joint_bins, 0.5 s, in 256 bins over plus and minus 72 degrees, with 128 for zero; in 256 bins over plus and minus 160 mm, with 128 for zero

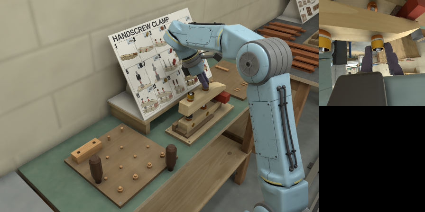R joints 30 22 14 83 -68 120 -85, 454 -223 163, -44 -25 -86, 49 -87 0, 24. Torso joints 300. Base. Camera 16 533 665, 53 -63 -57, -76 -65 0

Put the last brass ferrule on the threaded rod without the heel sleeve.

128 128 128 128 128 127 129 139 128 128 128 128
